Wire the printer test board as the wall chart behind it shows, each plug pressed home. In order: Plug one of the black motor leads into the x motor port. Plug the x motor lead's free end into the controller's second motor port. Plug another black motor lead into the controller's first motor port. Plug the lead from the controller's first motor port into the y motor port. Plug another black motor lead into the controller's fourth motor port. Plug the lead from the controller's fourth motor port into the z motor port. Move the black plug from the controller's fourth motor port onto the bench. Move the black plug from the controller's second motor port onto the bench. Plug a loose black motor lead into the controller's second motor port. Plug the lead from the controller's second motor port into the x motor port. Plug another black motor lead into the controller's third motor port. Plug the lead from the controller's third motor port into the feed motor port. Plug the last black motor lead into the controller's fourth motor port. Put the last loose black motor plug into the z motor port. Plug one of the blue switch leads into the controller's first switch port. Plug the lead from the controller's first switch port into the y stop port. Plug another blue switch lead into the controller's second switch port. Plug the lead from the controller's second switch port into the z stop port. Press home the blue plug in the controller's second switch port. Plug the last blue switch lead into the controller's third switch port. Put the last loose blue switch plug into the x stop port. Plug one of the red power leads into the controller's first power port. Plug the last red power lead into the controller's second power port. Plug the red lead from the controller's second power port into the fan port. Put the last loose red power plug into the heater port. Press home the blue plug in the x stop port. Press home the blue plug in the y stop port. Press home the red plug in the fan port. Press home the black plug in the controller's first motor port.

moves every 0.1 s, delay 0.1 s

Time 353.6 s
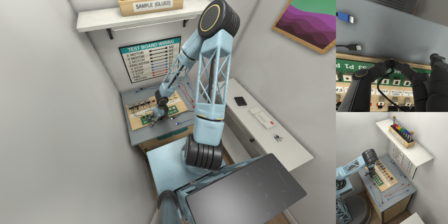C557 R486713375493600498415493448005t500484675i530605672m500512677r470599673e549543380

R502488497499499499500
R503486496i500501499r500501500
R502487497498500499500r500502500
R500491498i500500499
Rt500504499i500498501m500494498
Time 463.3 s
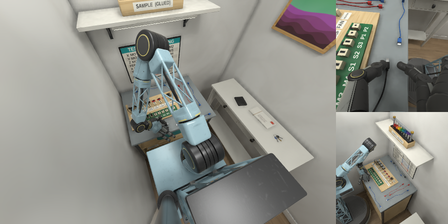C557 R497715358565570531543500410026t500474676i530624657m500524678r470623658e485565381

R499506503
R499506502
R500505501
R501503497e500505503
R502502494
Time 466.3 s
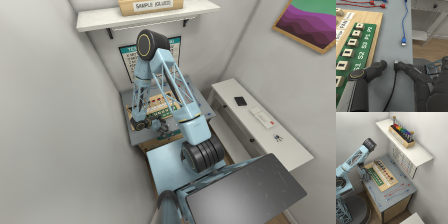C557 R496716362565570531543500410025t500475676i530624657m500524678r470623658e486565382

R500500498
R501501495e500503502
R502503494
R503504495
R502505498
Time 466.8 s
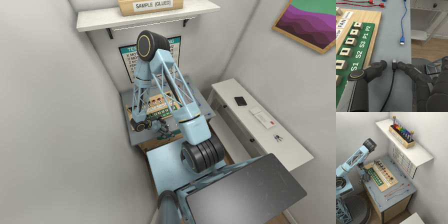C557 R497717360565570531543500410025t500475676i530624657m500524678r470623658e485567382

R500506499
R499505500
hold
R499501501t500499500
R499501502
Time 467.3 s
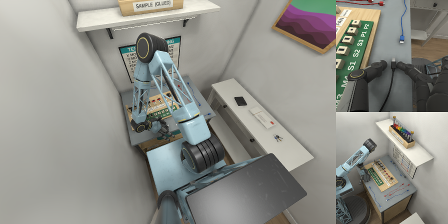C557 R497718360565569531543500410025t500475676i530624657m500524678r470623658e484568383

R499501503
R499500503t500498501
R499499503
R499498504t500497501
R499498504t500498501
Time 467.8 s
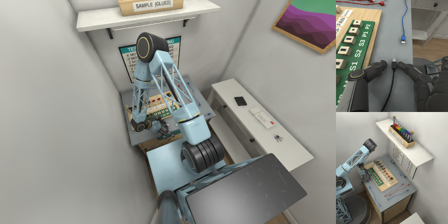C557 R496718361565569531543500410026t500475676i530624657m500524678r470623658e484568382

R498498504t500499500
R498497504t500501500
R499497503
R499498503
R499499503
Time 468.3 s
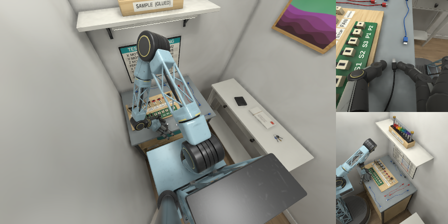C557 R495717363565570531543500410026t500474676i530624657m500524678r470623658e486566382

R499499503
R499499503
hold
hold
hold
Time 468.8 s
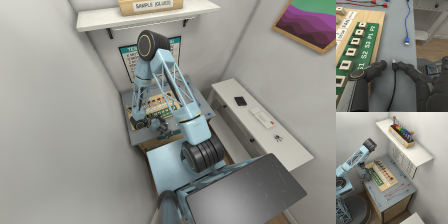C557 R495717364565570531543500410026t500474676i530624657m500524678r470623658e486566382

R502501498498496500500
R504503497497491501500
R505504496497490501500e501502502
R504504497497492501500
R503503498
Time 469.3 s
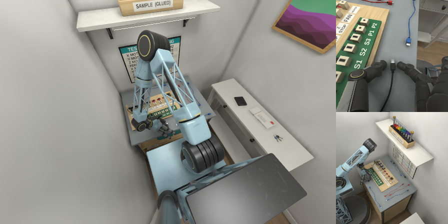C557 R496718363560571536554497416026t500475676i530624657m500524678r470623658e486566383

R501502499
hold
Rt500504500m500498501
Rt500505500m500496501
Rt500505500m500496500
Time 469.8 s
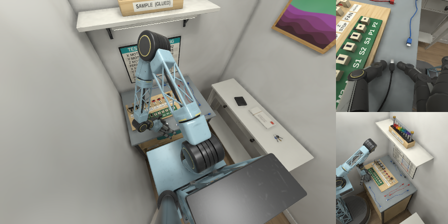C557 R496718363559572536555497416024t500475676i530624657m500522678r470623658e486566383

Rt500506500m500494500
Rt500503499m500497499
Rt500508497i500497503m500490496r500499500
Rt500513495i500494505m500483493r500496504
Rt500516494i500493506m500480492r500493506
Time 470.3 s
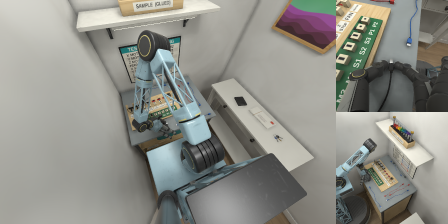C557 R496718363559572536555497416010t500480675i530622659m500513676r470620662e486566383

Ri500492506r500493506
Ri500492506m500484493r500492506
Ri500492506r500494505
Ri500492505r500495504
R501498500499500501500i500492505r500497502
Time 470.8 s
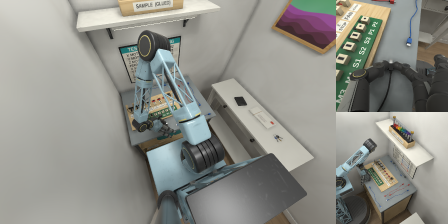C557 R496718363559572536555497416008t500481675i530611667m500512676r470611668e486566383

R502491500498500502500i500492505
R505483502498500503500t500511496i500492505m500487494r500499500
R509479506497501504500t500506498i500491504m500493497r500498501
R513480512497503504500t500505499i500494503m500495499r500496502
R518483518498505504500i500496502m500493498r500495503
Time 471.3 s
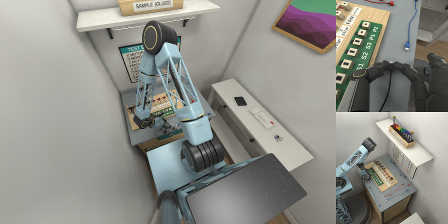C557 R499711364556576533554497416009t500481675i530598675m500513676r470607671e494558381

R522486522498505503500i500497501m500494498r500495503e541477498
R525488526498505503500m500492497r500496502
R525491528498505503500m500493498
R523493528499504503500t500504499i500501500m500494498
R522495529499504502500i500503499r500499500e533490498
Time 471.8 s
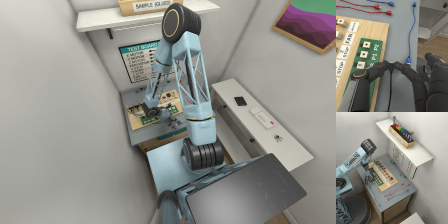C557 R510705376554580525547496412010t500481675i530594676m500514677r470600674e514545379

R522496532500505501500t500503499i500504498m500495498
R523497534500505500500i500505497m500496498r500501499
R521498534500505500500t500502499i500506497r500504498
R519498531500505500500i500507496m500497499r500506497
R516498527501505500500i500506497m500496499r500505497e517501502
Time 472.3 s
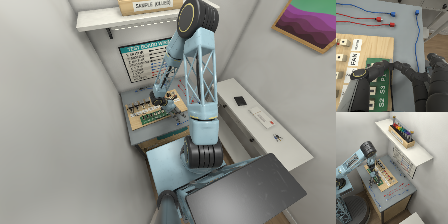C557 R522704395555581519538496408010t500481676i530602672m500514677r470603673e531541379

R511499516501505499500t500503499m500495498
R506501500501505499500i500501500r500501499
R503506485501506498500i500499501r500499500
R502511471501506497500i500498501r500499501
R501515466501505497500
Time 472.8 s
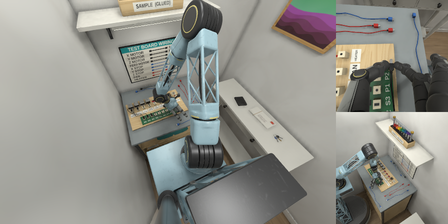C557 R526706393559579514528496404010t500481676i530605671m500514677r470605671e531544381

R501515467501503497500t500505499i500497501m500493498r500497502e484517511
R500514472501501497500t500506498i500495503m500492497r500495503
R500514477500500497500i500494503m500490496r500494503
R499513483500500497500t500504498i500494503m500493497r500495502
R499510489t500502499i500499500m500496498r500498500
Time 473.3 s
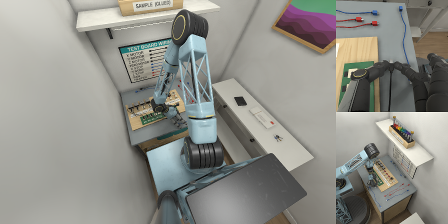C557 R526713379563576514526497403009t500481676i530598675m500514677r470598675e522553386

R500506493i500505498m500496499r500504498
Ri500507496r500507497
Rt500504499i500505498m500494498r500505498
Ri500501499r500501499
Rr500499500
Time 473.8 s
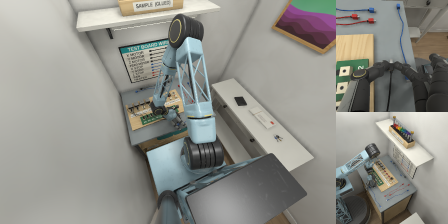C557 R526714377564576514526496403010t500481676i530604672m500514677r470603672e520555387

Rt500503499m500495498
Ri500502499r500502499
R500501500t500501500i500501500m500498499r500501500
R500502500t500501500i500499500m500499500r500499500
R499502500t500499500m500501500r500499501
Ri500499500
Rt500499500m500501500
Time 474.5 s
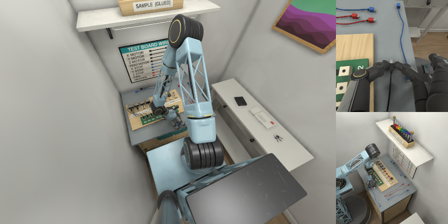C557 R526715377564576514526496403012t500480676i530602672m500515678r470603672e520555387

Rt500498500m500501500r500499500
Rt500495500i500502499m500505500r500501499
Rt500495500i500512493m500507500r500511493
Ri500516490r500515490
Ri500516490m500504501r500515490
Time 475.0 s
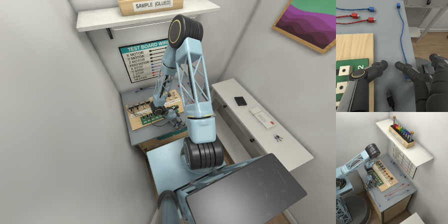C557 R526715377564576514526496403020t500476676i530606670m500519677r470606670e520555387

Ri500510493r500511492
R499500499500499500500t500501500i500506495m500500501r500507494
R497499499501497499500i500503497m500499500
R493498497501494499500i500502498r500502498
R489497495501491499500r500505496
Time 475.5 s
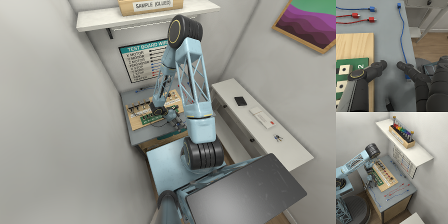C557 R525715377564575516527497404025t500475676i530621660m500523678r470621660e519555387

R487497494502488500500i500503497e484501497
R486498494502488500500i500504496r500502498
R485499494502488499500
R484499494502488499500
R482500493502487499500
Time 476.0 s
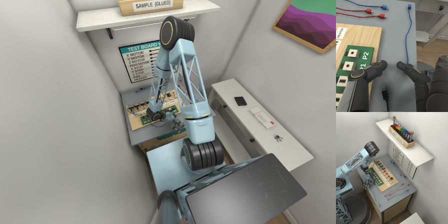C557 R518714375560574531547499412024t500475676i530621660m500522678r470624657e507556385

R480502492502488500500
R479504492502489500500
R480505493502490499500e477513499
R484505495501492499500
R488504496501494500500
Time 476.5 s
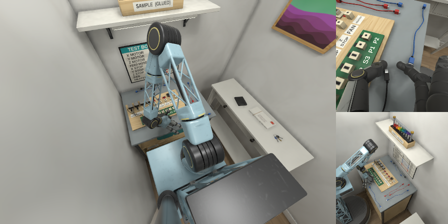C557 R509715371553572544563501422024t500475676i530621660m500522678r470624657e497560384

R493502497
R497501498
hold
hold
hold
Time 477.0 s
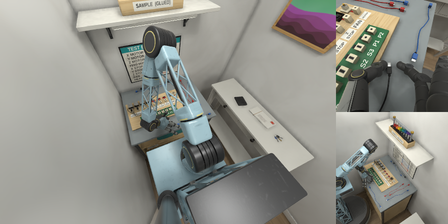C557 R505716370551572548567502426024t500475676i530621660m500522678r470624657e493562383

R494499499497496499500
R489499497495493499500
R490501496497495499500
R495506497
R499508499
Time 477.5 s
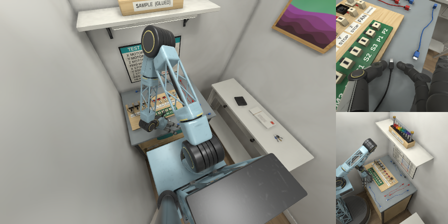C557 R501716369549573548572498430024t500475676i530621660m500522678r470624657e491561382

R501506499
hold
R501503499t500504500i500504496m500496500
Rt500505500m500495500
Rt500505500m500495500
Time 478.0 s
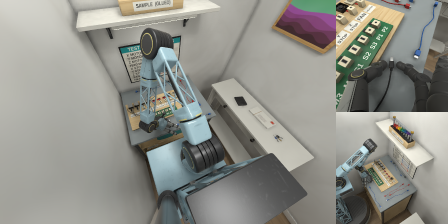C557 R501718369549573549571499430020t500476676i530621661m500519678r470624657e489564383

Rt500506500i500504496
Rt500505498i500503497m500494498r500499501
Rt500511496i500500499m500487495r500494505
Rt500516494i500497502m500480491r500493506
Rt500515494i500495504m500482492r500492506
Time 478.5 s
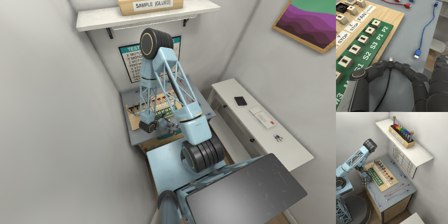C557 R501718369549573549571499430009t500479675i530616665m500512676r470620661e489564383

R502498500498501500500t500514495i500496503m500484493r500492506
R503492500497503501500i500497502r500492506
R505488501497507502500t500511496i500498502m500487494r500492505e521482500
R508490502498511502500t500506498i500499501m500493497r500492505
R512493504499514501500m500494498r500492505
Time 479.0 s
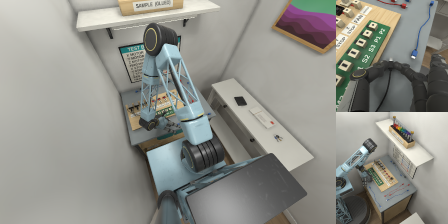C557 R503715369550575543567498425009t500480675i530608670m500512676r470608669e494560383

R515496504499515500500t500505499i500499501m500495498r500492505
R517497505499515500500m500493498r500492504
R518498506500515500500r500495502
R520499506500515500500i500501499m500493498r500497501e523498506
R520501506500515500500t500504499m500494498r500497501
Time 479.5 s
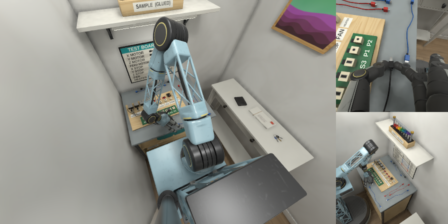C557 R512713371560576526542498409010t500480676i530606672m500513677r470597675e507556385

R521503507500514500500t500503499i500504497m500496498r500500499
R521505506500512499500t500502499i500507496m500497498r500504498
R518505505500509499500i500509494m500497499r500508496
R514504505500507500500t500501499i500508494m500497499r500509496
R509502504t500503499m500495498e513502503
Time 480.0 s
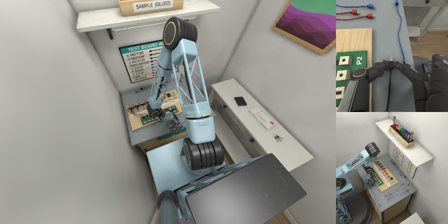C557 R522716374564575514524498403011t500480676i530612668m500514677r470603672e516557388

R505501502i500500499r500501499
R501501501500500500500t500504499i500495503m500494498r500497502
Ri500492505m500493498r500494503
Rt500505499i500492505r500494503
Ri500492505r500495502
